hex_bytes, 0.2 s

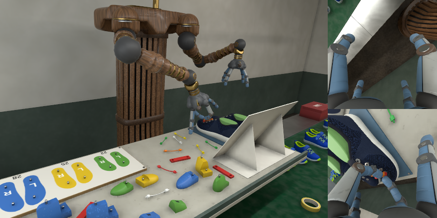R 259 467 1299, 42 89 18, -64 15 75, 5, tips 0 -12 163, 133 0 168, 0 13 163, -123 0 173. L 560 337 1800, 0 100 0, -79 0 -62, 195, tips 0 110 179, 110 0 179, 0 -110 179, -110 0 179. Base. Camera 557, 1 31 95, 100 -4 0

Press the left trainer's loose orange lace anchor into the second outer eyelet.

7AB7CD8178A56D4783FFF8008008007FC8008107F57F27F4825800813800800800800800800000800800800800800800800800800800800800800800800
